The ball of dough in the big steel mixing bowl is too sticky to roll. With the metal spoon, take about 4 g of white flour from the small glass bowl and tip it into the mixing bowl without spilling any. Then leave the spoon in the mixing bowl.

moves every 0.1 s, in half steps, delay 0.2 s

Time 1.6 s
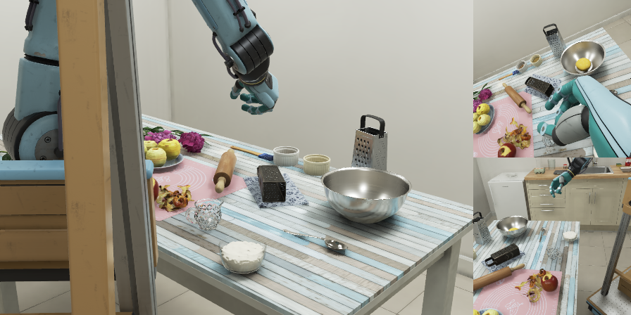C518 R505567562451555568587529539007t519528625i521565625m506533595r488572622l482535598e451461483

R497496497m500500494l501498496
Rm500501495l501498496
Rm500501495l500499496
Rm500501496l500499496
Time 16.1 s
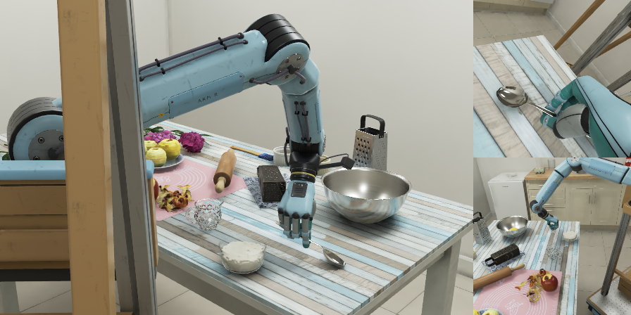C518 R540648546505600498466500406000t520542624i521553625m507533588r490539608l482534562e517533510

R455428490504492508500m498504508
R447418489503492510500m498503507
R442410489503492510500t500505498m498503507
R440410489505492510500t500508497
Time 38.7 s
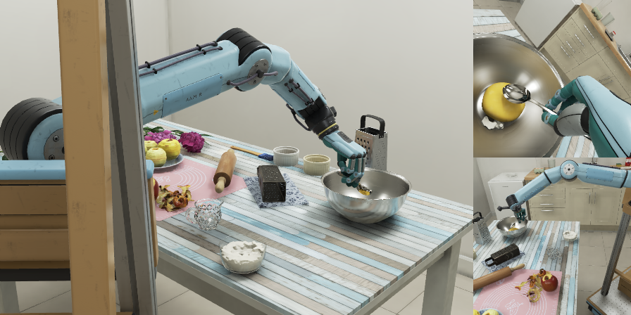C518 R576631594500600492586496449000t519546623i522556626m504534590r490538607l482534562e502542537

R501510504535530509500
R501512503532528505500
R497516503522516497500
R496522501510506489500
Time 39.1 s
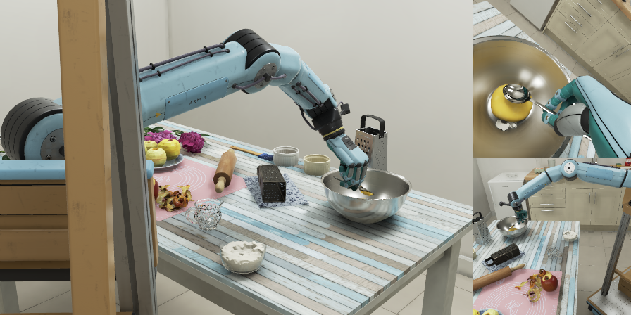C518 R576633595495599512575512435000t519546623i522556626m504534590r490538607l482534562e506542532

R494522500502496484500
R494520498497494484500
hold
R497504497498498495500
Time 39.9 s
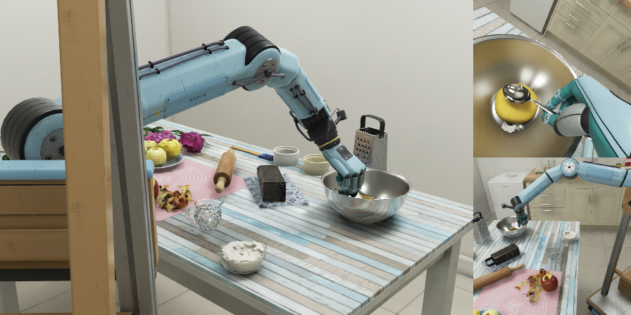C518 R576638596504598518574509434000t519546623i522556626m504534590r490538607l482534562e506540532

Rt506484501m503496490r498511508
Rt509484500i499507500r499511508
Rt502482500i500507500r499512507
Rt496490501i500508501r499513506
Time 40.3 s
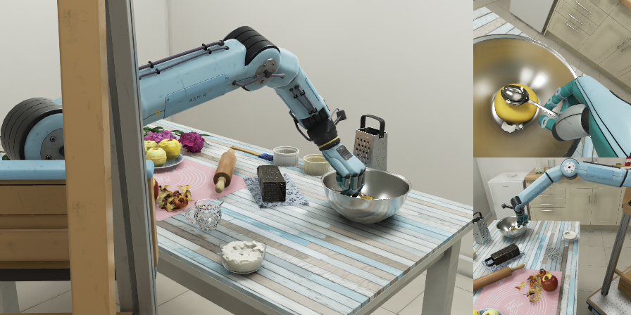C518 R576638596504598518574509434000t525532624i522562626m506530581r488548615l482534562e506541532

Rt494494501i500509500r499512504
Rt495498501i500507500r500510502
hold
hold
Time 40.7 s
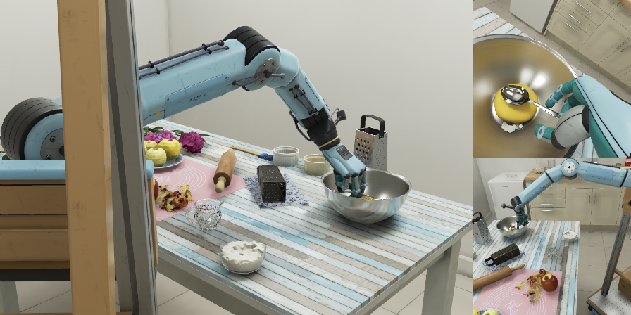C518 R576638596504598518574509434014t521522624i522571626m507530580r487562621l482534562e506540532

hold
hold
R499480497t500499500
R499462497501500498500
R497432497
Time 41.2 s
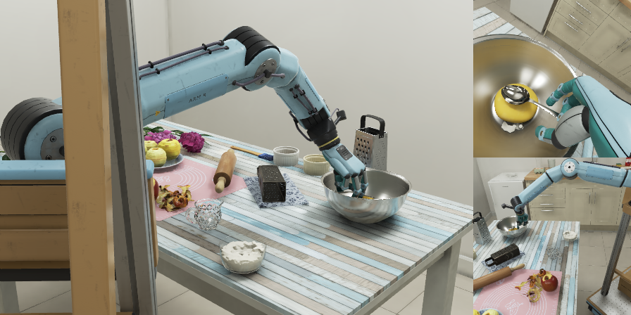C518 R576638596504598518574509434016t519521625i522574626m507530580r488566621l482534562e506540532

R495410496501500496500
R485394488502502490500
R475388480504502484500
R463388472504504476500
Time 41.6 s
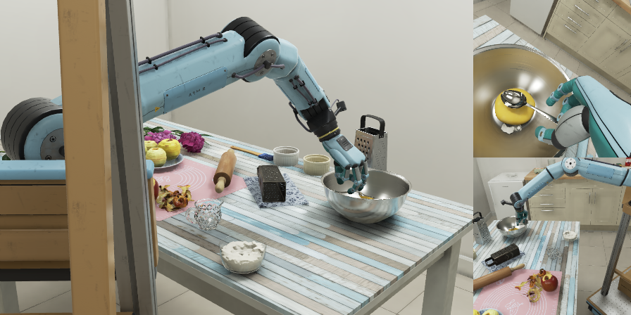C518 R575628596505598518575508434016t519520625i522574626m507530580r488566621l482534562e505531529

R459394468506504472500
R460410470505504474500
R469430474506504479500
R480456484
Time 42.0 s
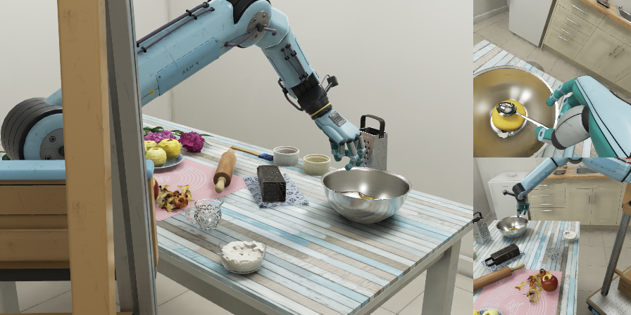C518 R571612593516597520574501433016t519520625i522574626m507530580r488566621l482534562e500516526

hold
hold
hold
hold
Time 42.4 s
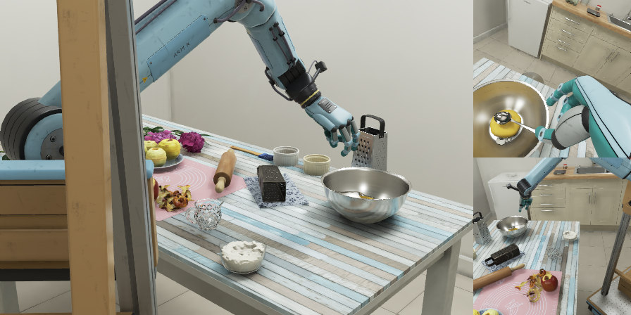C518 R568603590526594522573496431016t519520625i522574626m507530580r488566621l482534562e495506524

hold
Rt496502499i499498499m499509520r500506500l500500514
Rt496498499i499501499m498540543r500509500l495521541
Rt497494500i500505500m498540537r500509500l490543543
Rt499491500i500509500m499536519r500510500l491543527
Rt499490500i500511500m500524505r500511500l496530506
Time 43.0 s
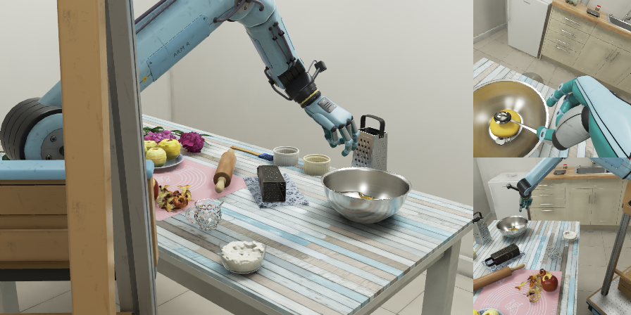C518 R568603590526594522573496431028t516520624i521573625m505553615r488573621l479543595e495506524

Rt499489500i500511500m500517502r500512500l500517499
Rt500489500i500511500m500514501r500511500l501513498
Rt500490500i500510500m500512500r500511500l500511497
Rt500489500i500510500m500512500r500510500l500509497
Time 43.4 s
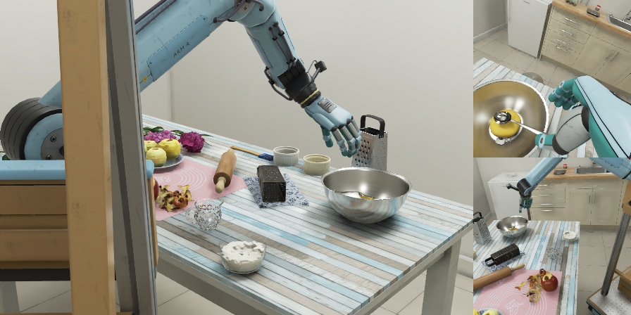C518 R568603590526594522573496431065t515507624i521587625m504586625r487588622l473586609e495506524

Rt500490500i500510500m500511500r500508500l499510496
Rt500490499i500507500m500510500r500510500l500508496
Ri500504499r500508500l499507496
Rt500496499i500503499l500504498
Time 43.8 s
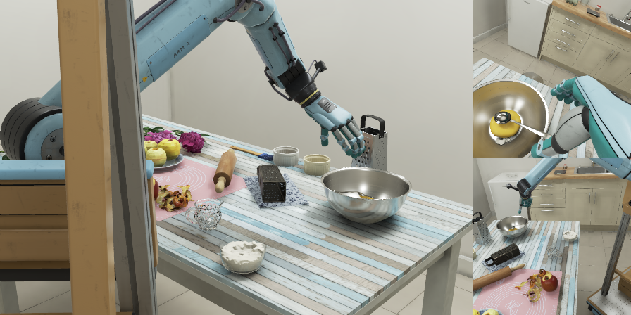C518 R568603590526594522573496431094t515493624i521602625m504601626r487600622l472599605e495506524

Rl500502499
Rm500501500l500501500
hold
hold
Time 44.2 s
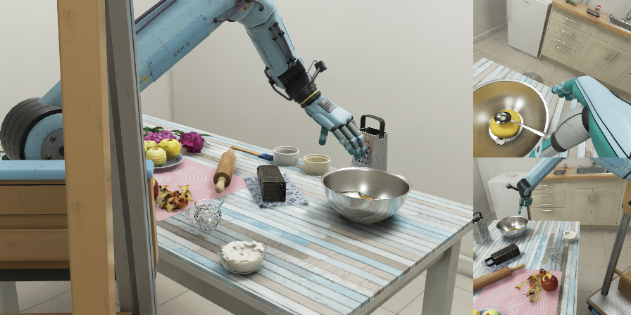C518 R568603590526594522573496431096t515488623i521605625m504606626r487607622l472604602e495506524

hold
hold
hold
hold
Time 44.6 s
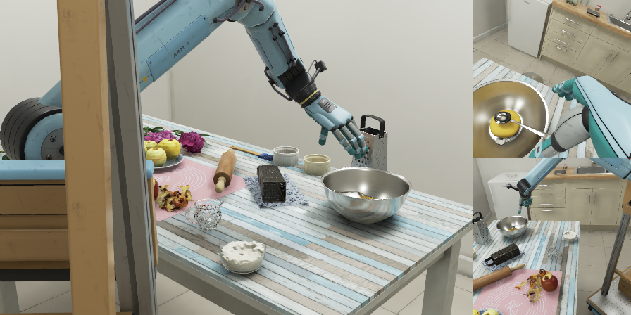C518 R568603590526594522573496431096t515488623i521606624m504606626r487607622l472603603e495506524

hold
hold
hold
hold
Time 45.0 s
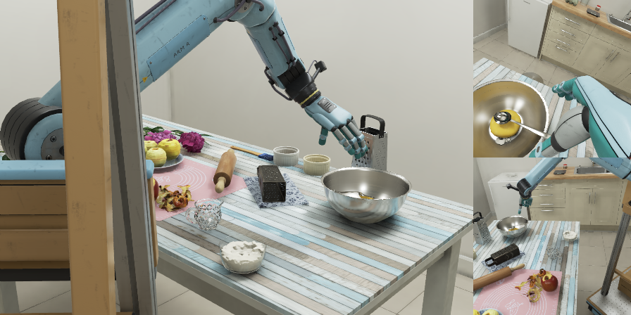C518 R568603590526594522573496431096t515488623i521606624m504606626r487607622l472603603e495506524

done
